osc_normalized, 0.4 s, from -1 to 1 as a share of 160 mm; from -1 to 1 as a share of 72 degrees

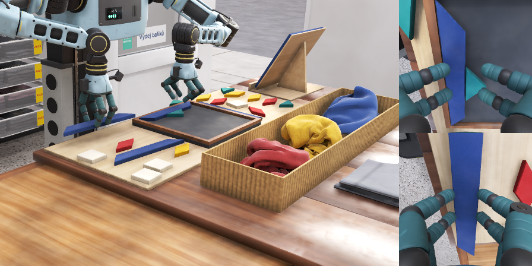R 294 -281 65, 0 0 -100, 100 -9 0, 28, tips 19 -21 130, 19 23 131, -19 23 131, -19 -22 131. L 338 53 55, -1 -1 -100, 100 1 -1, 33, tips 19 24 109, 19 -25 109, -19 -24 109, -19 24 109. Base. Camera 1428 -1368 594, -55 77 -34, 80 60 5

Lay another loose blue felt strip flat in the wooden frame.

[0.367, 0.476, 0.079, 0.000, -0.001, -0.488, 0.76, 0.000, 0.000, 0.000, 0.000, 0.000, 0.000, 0.000, 0.000, 0.000, 0.000, 0.000, 0.000, -0.149, 0.531, 0.010, 0.003, -0.004, 0.019, 0.41, 0.000, 0.000, 0.000, 0.000, 0.000, 0.000, 0.000, 0.000, 0.000, 0.000, 0.000, 0.000, 0.000, 0.000, 0.000]
